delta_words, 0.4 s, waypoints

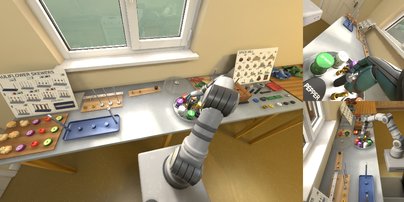R 283 543 463, -1 100 0, -97 -1 25, 28, tips 12 19 104, 17 59 105, 3 60 105. Base. Camera 635, 0 75 66, 100 0 0

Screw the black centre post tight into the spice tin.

R right 1 down 7 near 1 tipnear 1 ccw 40 close 1t501500500i500500500m500500500 B500500500
